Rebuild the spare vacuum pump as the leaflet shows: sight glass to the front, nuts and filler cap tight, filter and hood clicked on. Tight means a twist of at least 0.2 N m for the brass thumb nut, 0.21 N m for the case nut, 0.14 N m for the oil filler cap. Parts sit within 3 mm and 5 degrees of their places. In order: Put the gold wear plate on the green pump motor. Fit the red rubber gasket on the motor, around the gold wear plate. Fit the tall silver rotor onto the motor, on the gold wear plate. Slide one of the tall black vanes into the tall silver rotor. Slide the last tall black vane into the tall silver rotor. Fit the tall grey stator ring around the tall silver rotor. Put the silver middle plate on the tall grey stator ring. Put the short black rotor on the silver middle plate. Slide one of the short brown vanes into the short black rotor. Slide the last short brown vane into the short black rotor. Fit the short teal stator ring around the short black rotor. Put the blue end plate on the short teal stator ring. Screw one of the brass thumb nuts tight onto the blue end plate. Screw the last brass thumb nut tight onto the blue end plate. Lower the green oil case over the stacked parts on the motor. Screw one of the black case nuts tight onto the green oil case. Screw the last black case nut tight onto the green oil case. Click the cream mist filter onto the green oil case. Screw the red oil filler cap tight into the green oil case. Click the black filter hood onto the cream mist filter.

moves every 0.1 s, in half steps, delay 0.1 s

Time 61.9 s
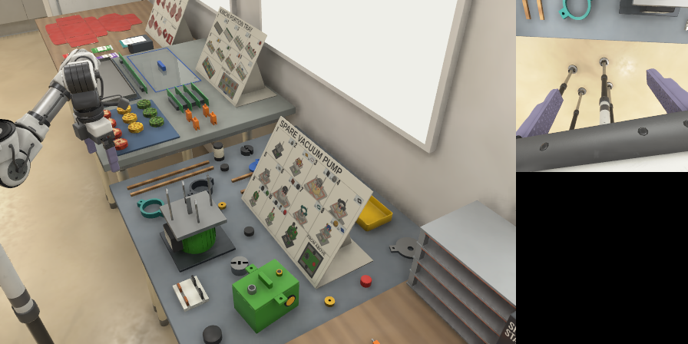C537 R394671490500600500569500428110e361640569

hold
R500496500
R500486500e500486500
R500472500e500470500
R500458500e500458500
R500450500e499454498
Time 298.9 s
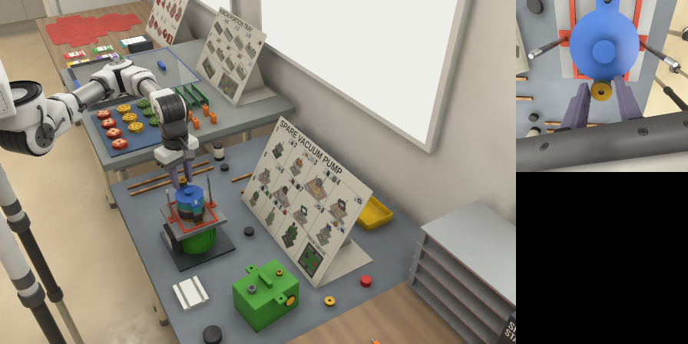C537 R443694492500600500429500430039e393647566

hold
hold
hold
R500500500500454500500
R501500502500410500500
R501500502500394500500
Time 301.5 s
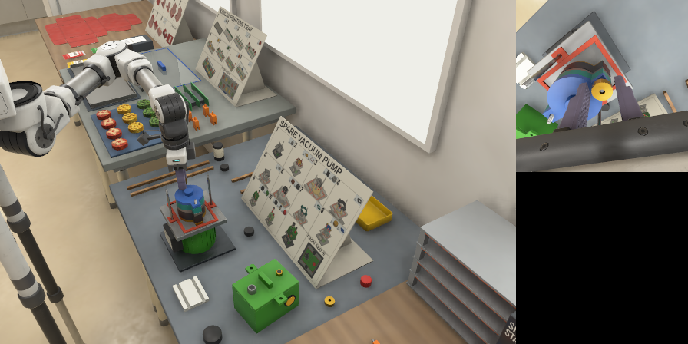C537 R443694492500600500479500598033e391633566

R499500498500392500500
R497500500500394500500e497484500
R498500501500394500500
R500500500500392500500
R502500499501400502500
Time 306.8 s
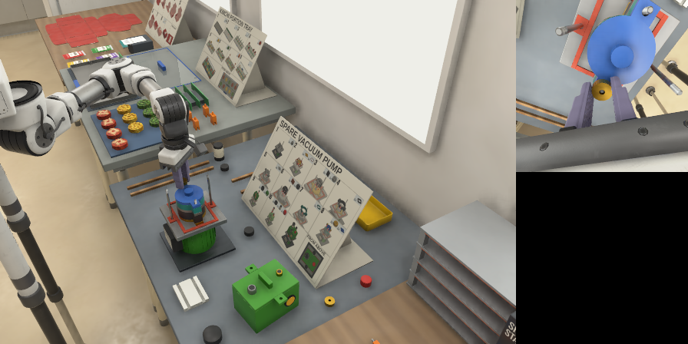C537 R443694492500600500455500411024e393646566

R497498500500552500500
hold
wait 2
R497498500500500500515
R497498500500500500509
hold
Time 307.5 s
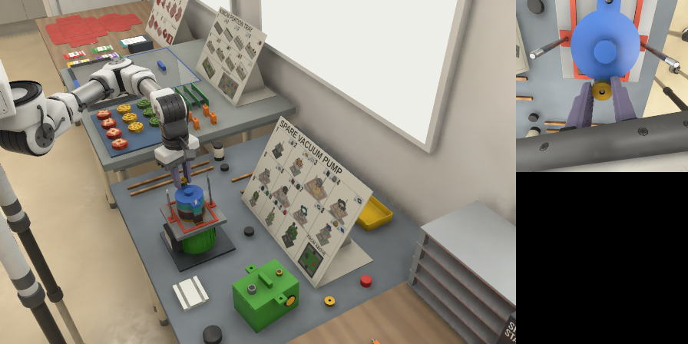C537 R443694492500600500429500429024e393646566

hold
R500498500
hold
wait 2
R500500500501456502500e502502499
R500500500501410502500
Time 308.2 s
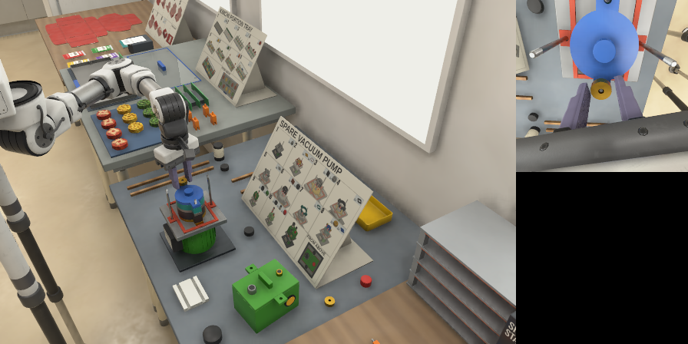C537 R443693492500600500429500429033e393646566

R500502500500394500500
R500502500500394500500
R500500500500392500500
R500500500500392500500
R500500500500394500500
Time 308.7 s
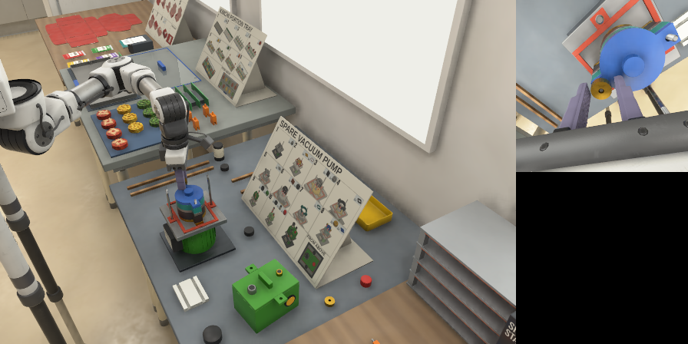C537 R443694492500600500514500401033e393644566

R500500500500394500500e500496500
R500500500500392500500
R500498500500392500500
R500498500500394500500
R500500500500394500500
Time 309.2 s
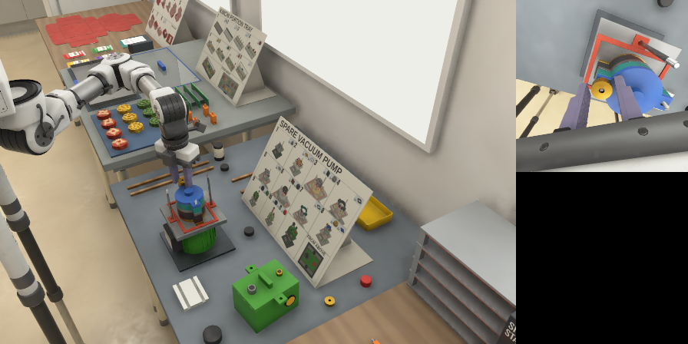C537 R443693492500600500591500459033e392642566

R500500500500392500500
R501500502500392500500
R500500500500394500500e497492502
R500500500500394500500
R498500501500392500500
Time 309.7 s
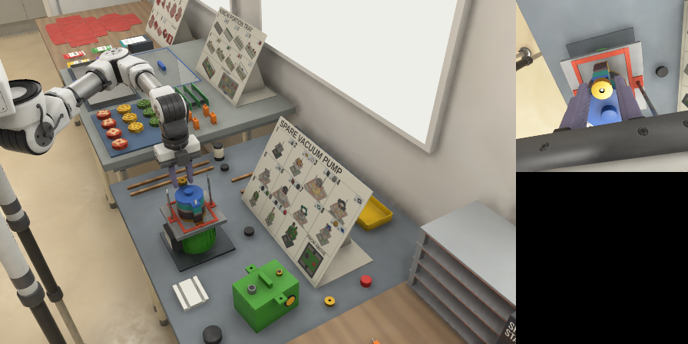C537 R443693492500600500584500555033e392638566

R498500501500392500500
R500500500500394500500
R500500500500394500500
R500500500500394500500e499488498
R502500499500392500500
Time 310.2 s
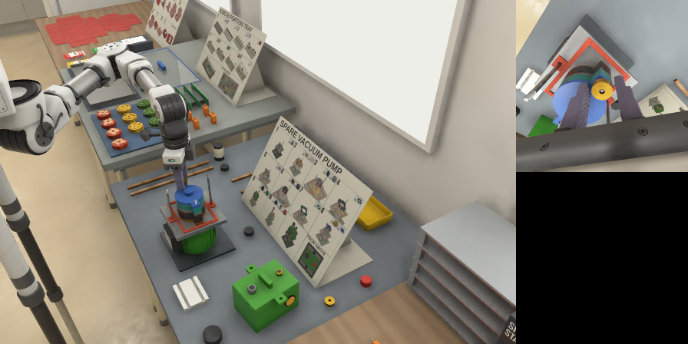C537 R443694492500600500499500600033e391634566

R502500499500392500500
R500500500501394502500
R500500500501394502500
R500500500500392500500e498486497
R500500500500392500500
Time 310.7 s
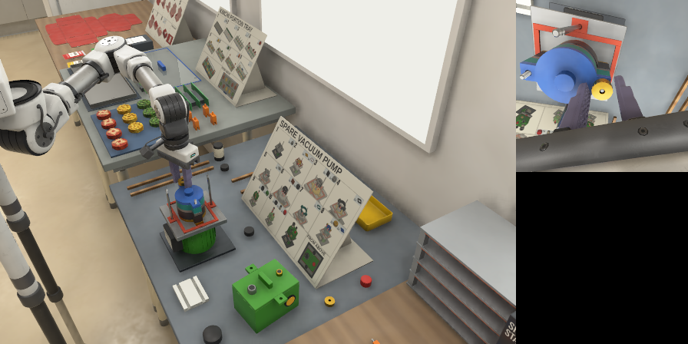C537 R443694492499600500415499553033e391629566

R500500500500400500500
R500500500500438500500
R499500498500478500500
hold
hold
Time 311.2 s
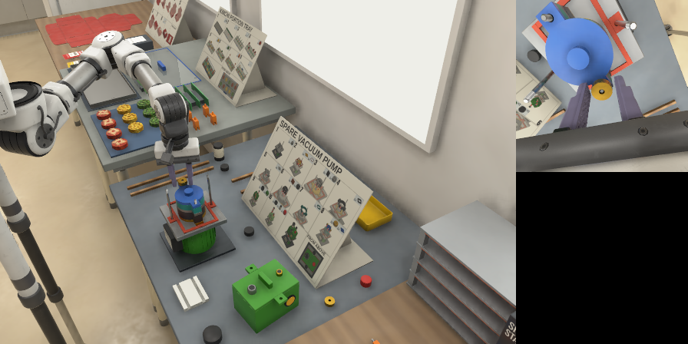C537 R443694492500600500401500487033e391626565

R500500500500502500467
hold
hold
hold
hold
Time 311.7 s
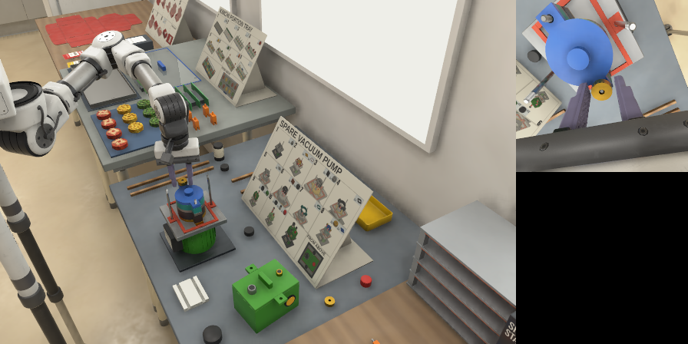C537 R443694492500600500401500488027e391626565

hold
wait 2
R500500500500532500500
R498500501500564500500
R500500500500576500500e502520503
R500500500500576500500
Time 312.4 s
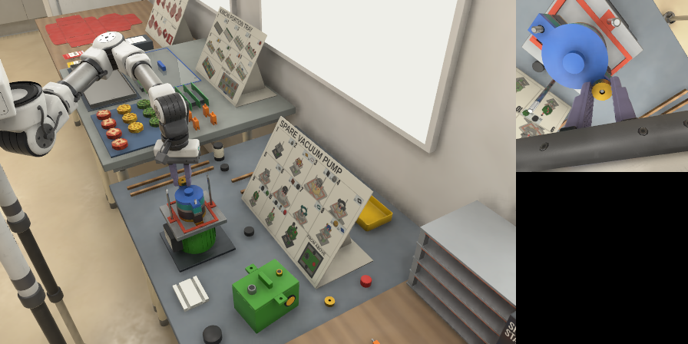C537 R443694492500600500401500511024e391627565

R500498500500578500500
R500498500500572500500
R501498502500544500500
R501498502500516500500
hold
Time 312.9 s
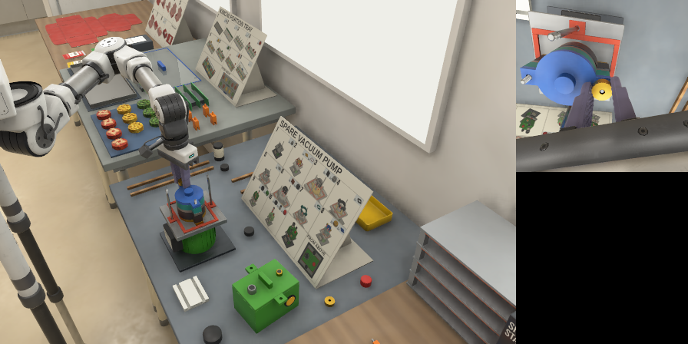C537 R443694492500600500426500567024e391630566

hold
R503498500500532500500
R503498500500564500500
R503500500500576500500
R503500500500576500500
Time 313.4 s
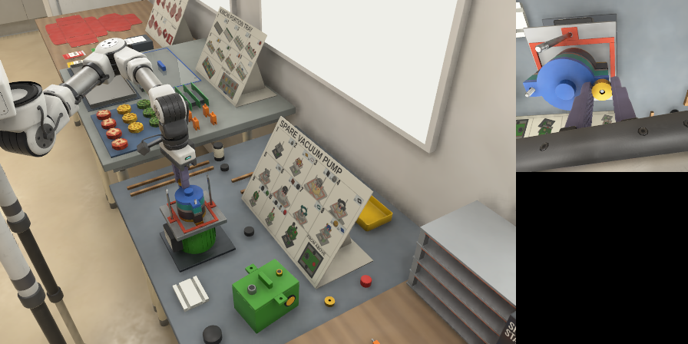C537 R443694492500600500445500583024e391631566

R503500500500578500500e502518503
R503500500500572500500
R503500500500546500500
hold
hold
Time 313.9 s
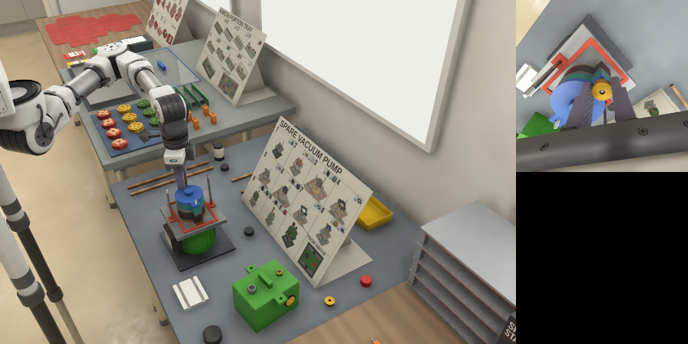C537 R443694492500600500504500600024e392635566

hold
R502500499500532500500
R502500499500564500500
R502500499500576500500
R502500499498578501500
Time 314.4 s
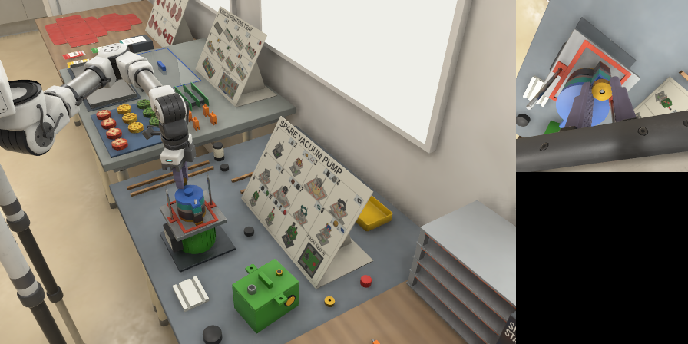C537 R443694492500600501528500596024e392635566

R502500499498578501500e501518502
R502500499498572501500
R500500497497546500500
hold
hold
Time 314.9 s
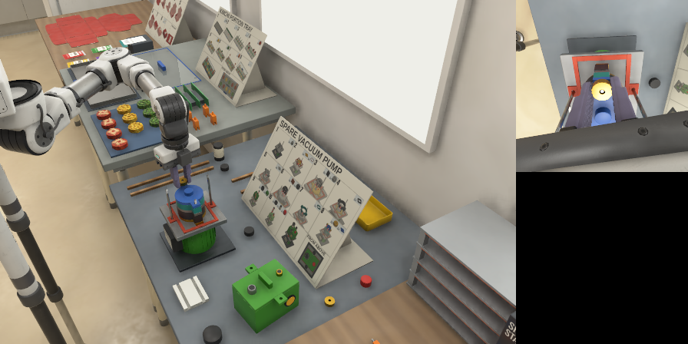C537 R443694492500600500579500561024e392638566

R500500497500500500500
hold
R500500497500504500500
R500500497500532500500
R500500497500562500500
R500500497498574501500
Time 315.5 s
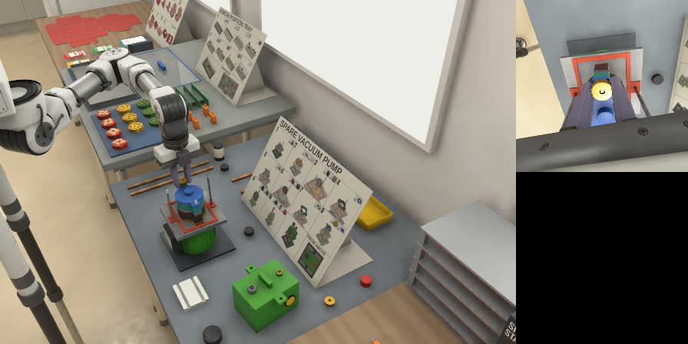C537 R443694492500600501585500552024e392638566

R500498497498578501500
R500498497498578501500e503514500
R499498496498572501500
R499498496498546501500
hold
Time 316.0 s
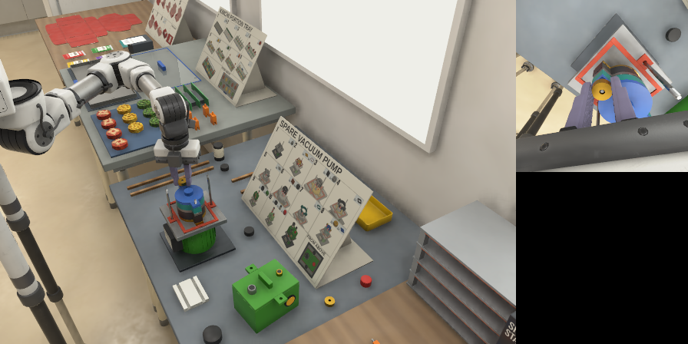C537 R443694492500600501599500485024e392641566

hold
hold
R498498497498534501500
R499498498498566501500
R500498497498578501500
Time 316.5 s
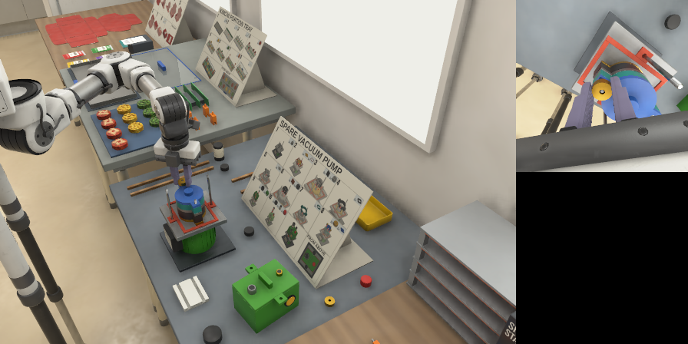C537 R443694492500600500595500469024e392641566

R499498496500578500500e504512499
R498498497500578500500
R498498497498574501500
R499498498498546501500
R499498498500518500500
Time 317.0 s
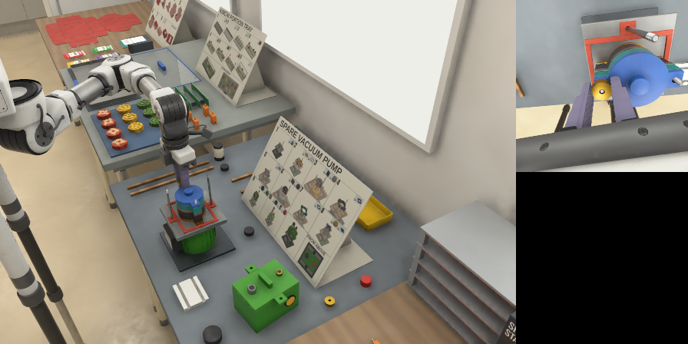C537 R443694492500600500552500415024e392644566

hold
hold
R500498500500534500500
R500498500500566500500
R500500500500578500500e502512499
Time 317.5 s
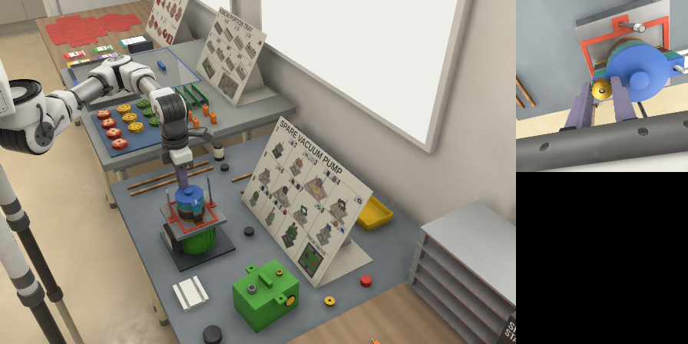C537 R443694492500600500537500407025e392644566

R499500498500578500500
R500500497500576500500
R500500497500572500500
R500500497500546500500
R500500497500518500500
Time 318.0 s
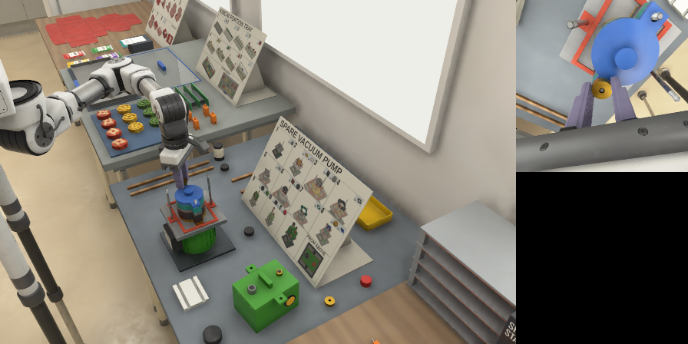C537 R443694492500600500469500405024e393646566

hold
R499500498498502501500
hold
hold
R499500498500524500500
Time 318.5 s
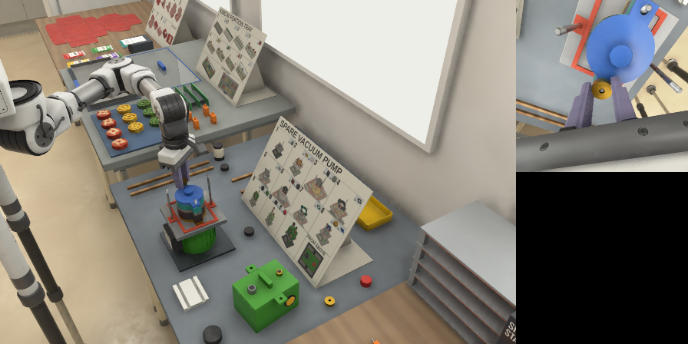C537 R443694492500600500461500408024e393646566

R499500498500548500500
R499500498500558500500
R499500498498556501500e500512500
R499500498498536501500
hold
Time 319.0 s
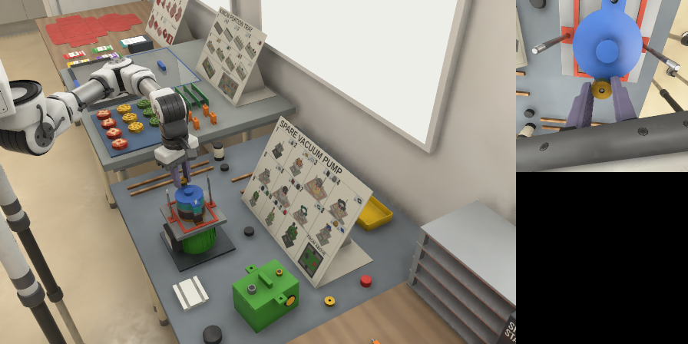C537 R443694492500600500430500429024e393647566

R500500497
hold
R500500497500502500514
R500500497500502500512
hold
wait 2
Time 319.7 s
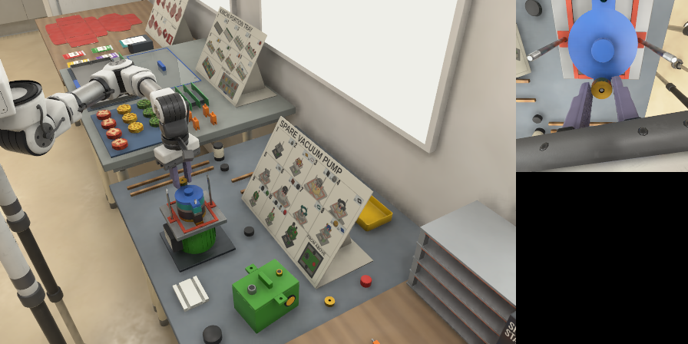C537 R443694492499600500426500433035e393647566

hold
hold
hold
R499484498500500500504
R499464498
R499438498
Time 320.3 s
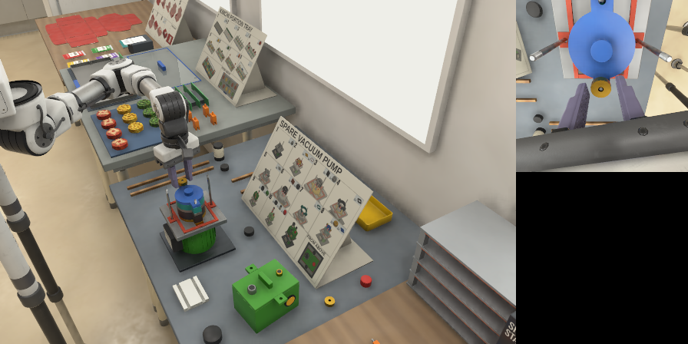C537 R443691492500600500425500433036e393646566

R502422499500498500500
R517420496500494500500
R535434490500486500500e524440483
R548464485500476500500e525434477
R554490483500468500500
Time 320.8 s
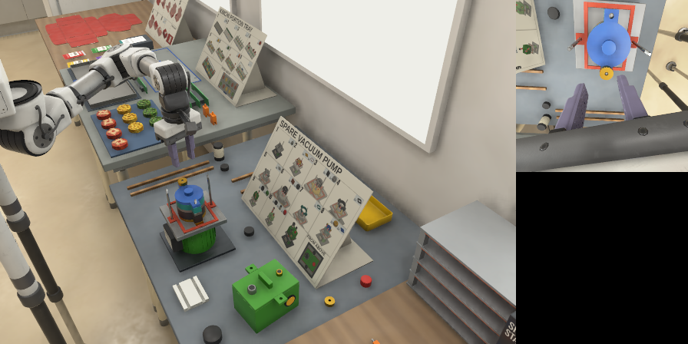C537 R448673490500600500431500428040e397634564

R553502485500464500500
R550504484500462500500
R547504484499462498500
R543504484499462498500
R538504485500462500500
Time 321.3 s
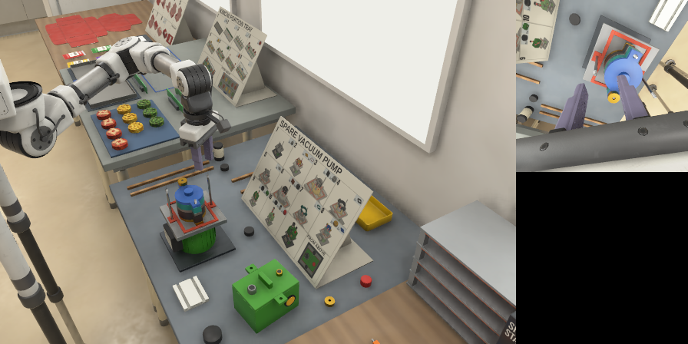C537 R461673485500600500459500409040e406627557

R537504486500464500500
R538502488500464500500
R536502489500462500500
R535504487500462497500
R535504487500464497500
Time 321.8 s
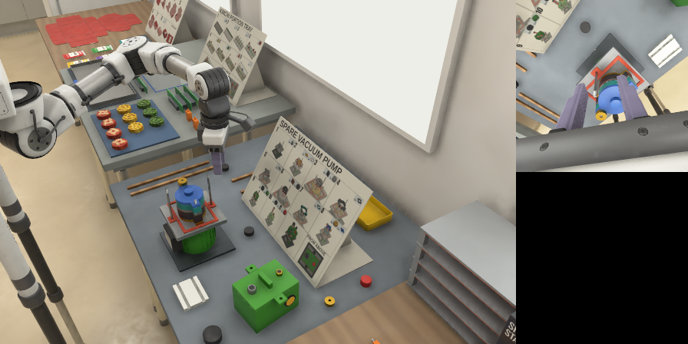C537 R471674482499600500494500400040e413625551

R535504487500464500500
R534504488500462500500
R534502488500462500500
R532502490500464500500
R531502488499464498500
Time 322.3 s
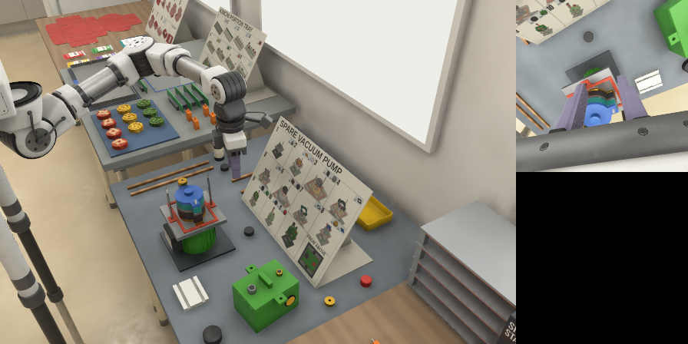C537 R481675479499600500529500404040e418623545

R531502488499462498500
R532502490500462500500
R534502488502464499500
R535502490502464499500
R533502491500462500500
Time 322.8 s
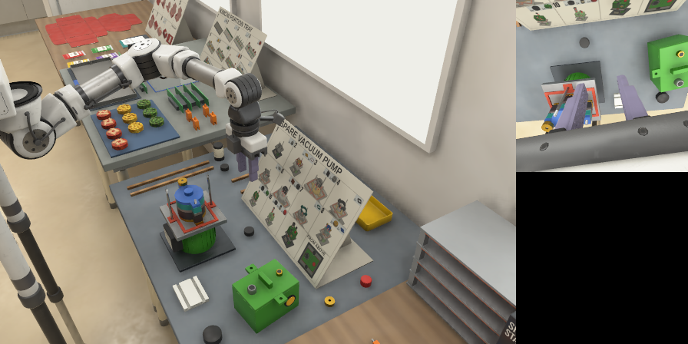C537 R489675476500600500560500420040e424622539

R534502488499462498500
R535502487499462498500
R535504487500464500500
R538504488500464500500
R540502487500462500500
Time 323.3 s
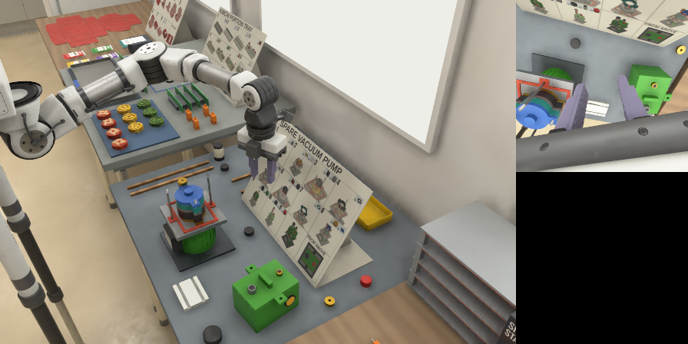C537 R499676473500600500584500446040e429622531

R540502487500462500500
R541504485502464499500
R546502485500464497500
R549502482499462498500
R552504483500464500500
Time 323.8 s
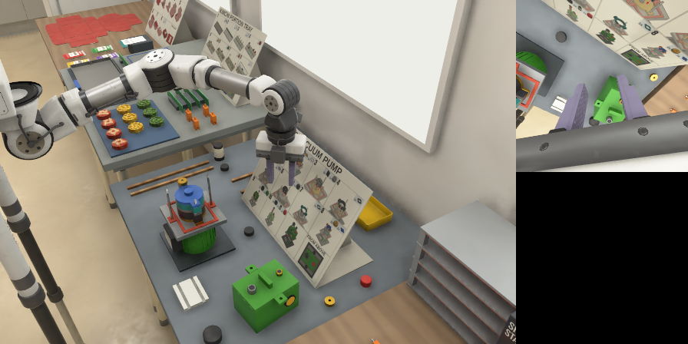C537 R511677469500600500598500479040e435623521

R547506484502472499500
R540504487500480497500
R523502494499488498500
hold
R500500500
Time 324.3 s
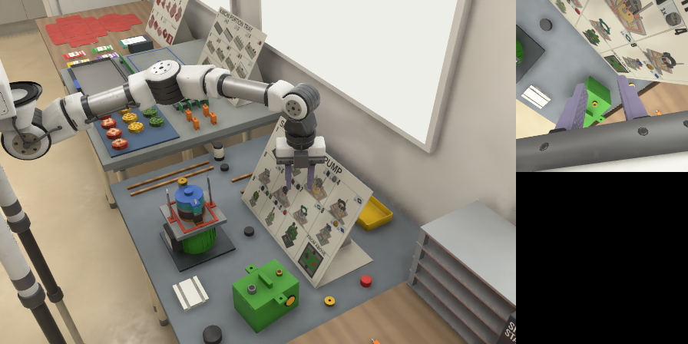C537 R520678466500600500600500499040e440626508

hold
hold
hold
B500498500
B500493500
B499486500
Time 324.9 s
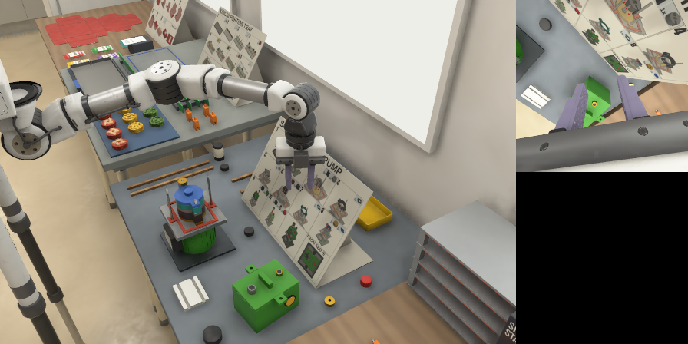C537 R520678465501600499600499499040e440626508

B498478500
B498471500
B498466500
B498463500
B498462499
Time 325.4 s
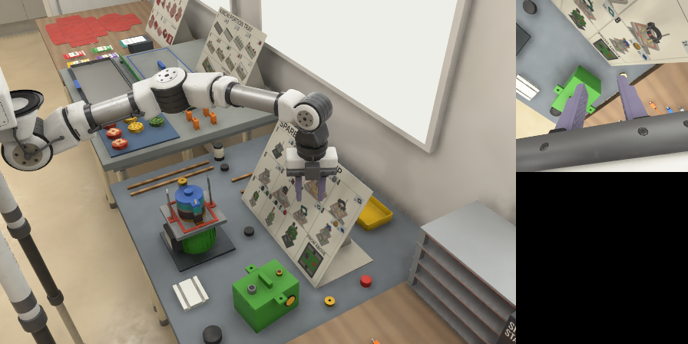C537 R526678452501600499600499499040e445626496

B497461499
B497462500
B498465500
B498469500
B498474500
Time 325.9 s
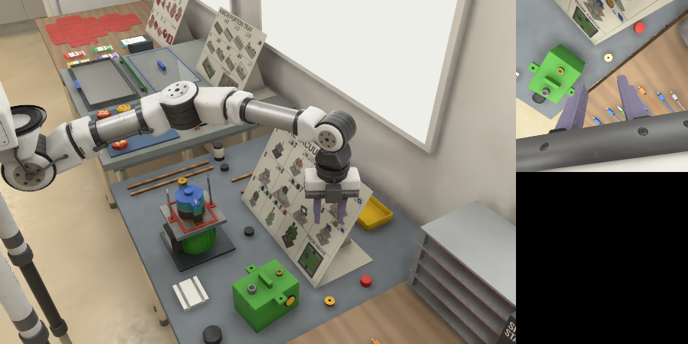C537 R535678433500600500600500499040e454626477

B499480500
B500488500
hold
hold
hold
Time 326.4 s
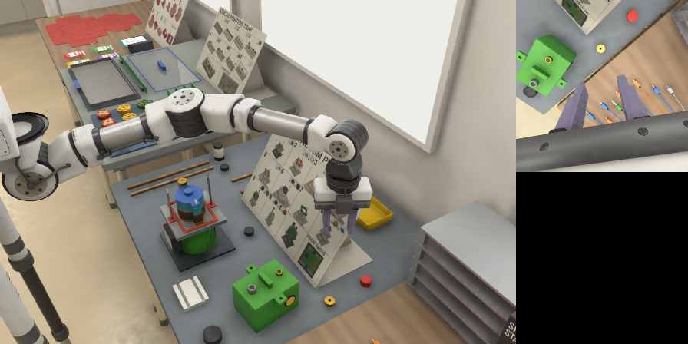C537 R538678426500600500600500499040e458626469

hold
hold
hold
hold
R500514500
R499532498
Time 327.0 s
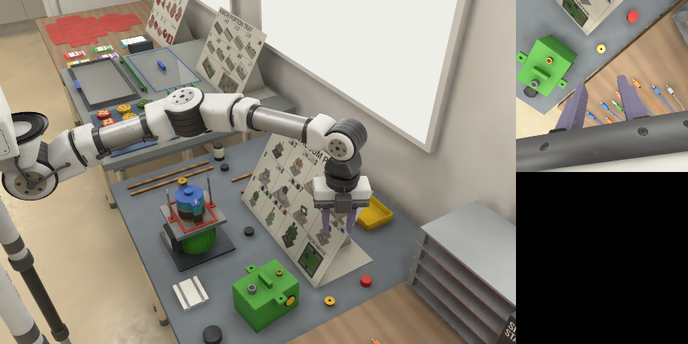C537 R538678427501600500600499499040e458626469

R499552498
R499568498
R500582497
R500588497
R499590496
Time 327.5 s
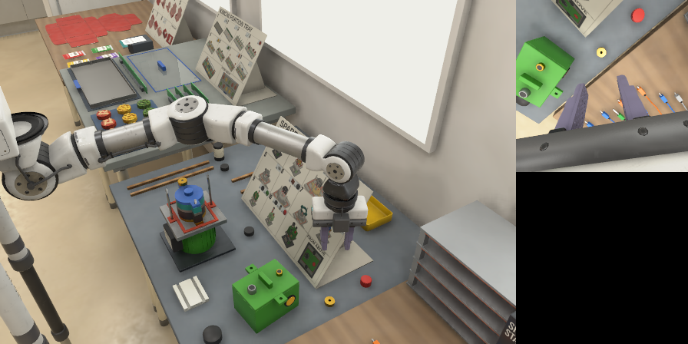C537 R538693426500600500600500499040e459633471

R499590496500502500500
R500592497
R501592502
R498586501
R497576500
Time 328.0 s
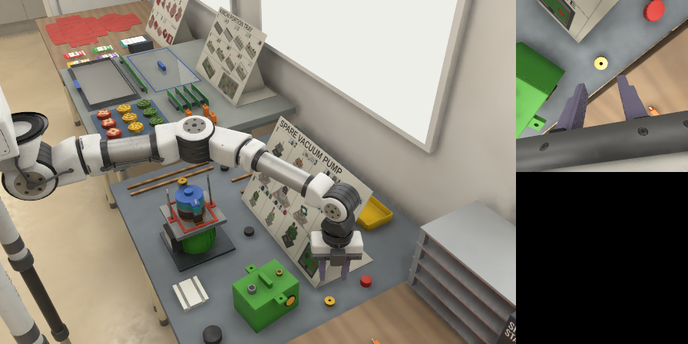C537 R538718425500600500600500498040e460645470

R497558500
R498540501
R500520503
hold
hold
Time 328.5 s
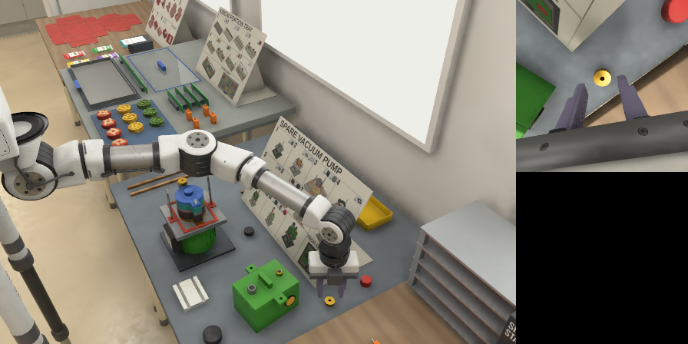C537 R537732426500600500600500498040e460653468

hold
hold
R500510500501500502500
R502522499
R500526497
R502524499
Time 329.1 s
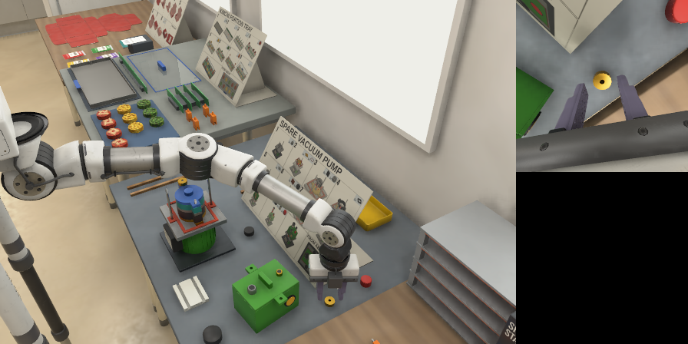C537 R537735426499600500600501498040e460654467

R500520500
R500514500
R500510500
R500508500
hold
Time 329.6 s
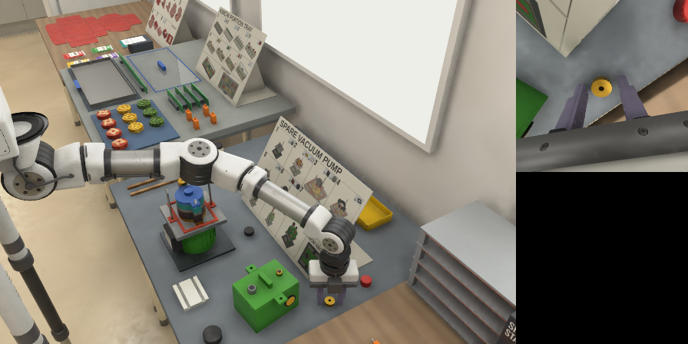C537 R537739426499600500600501498040e460657466

R502502499
hold
R500500500
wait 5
R498500501
hold
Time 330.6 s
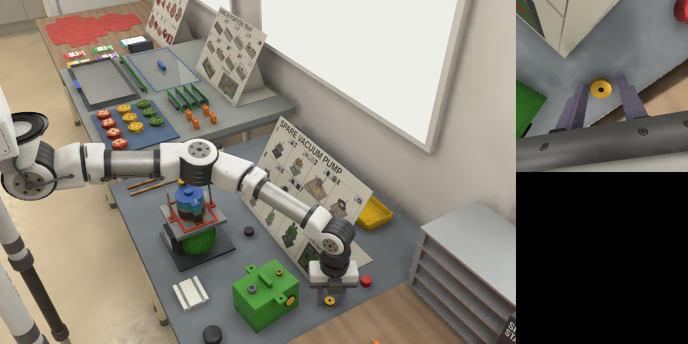C537 R537739426500600500600500498040e460657465

hold
hold
R500500500502500499460
hold
R500500500500500500500
hold
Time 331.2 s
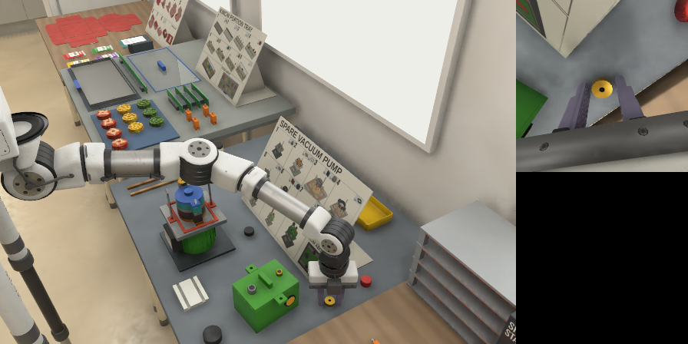C537 R537739426500600501600500498027e460657466

hold
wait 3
R499482498
R497462500500498500500
R498438501500494500500
R498420501498490501500
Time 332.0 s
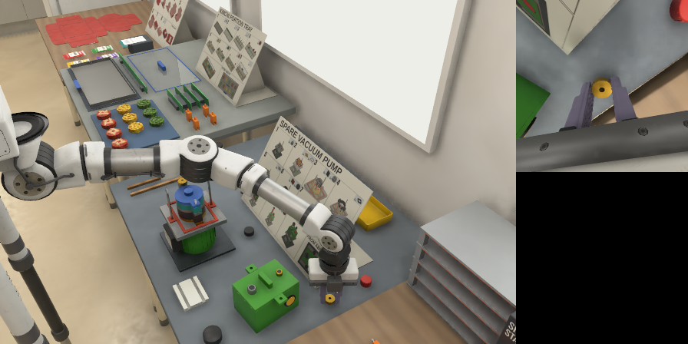C537 R537736425500600501600500498024e460655467

R502406499498488501500
R501404502500488500500
R501418502500478500500
R500436500500466500500
R502452499501462502500
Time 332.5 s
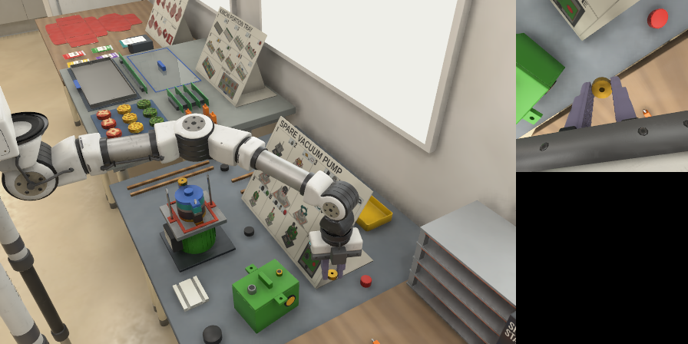C537 R537712426500600500599500512024e459642471

R502458499501462502500
R502460499500462500500
R500462500500462500500
R498464501500462500500
R498464501500462500500
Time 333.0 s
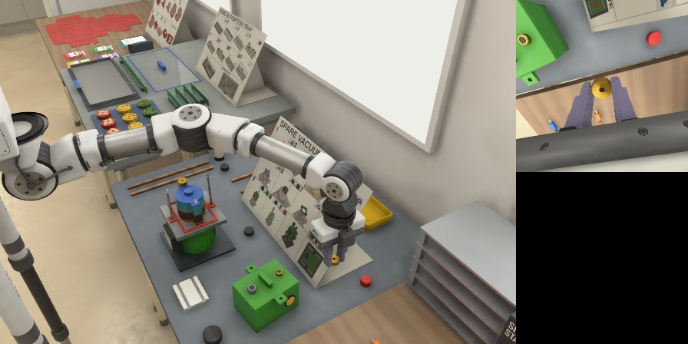C537 R537701426500600500589500546024e459636470

R493460505500462500500
R484456509500462500500
R470454516500462500500
R456456524500460500500
R451468528498460501500
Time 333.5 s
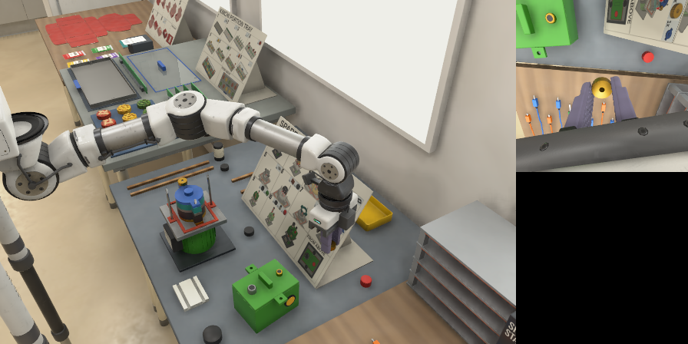C537 R534689428500600500566500575024e457629475

R449482529498462501500
R451492525501462502500
R455494522501462502500
R457498523500462500500
R460498523500462500500
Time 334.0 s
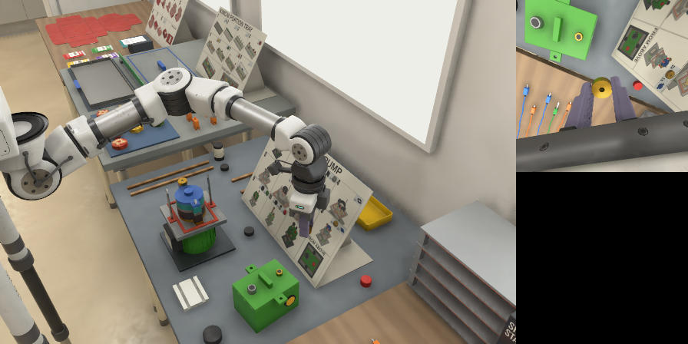C537 R521684435500600500535500594024e449622489

R461496521498462501500
R462496519498462501500
R463496521500460500500
R463498521501460502500
R465498520501462502500
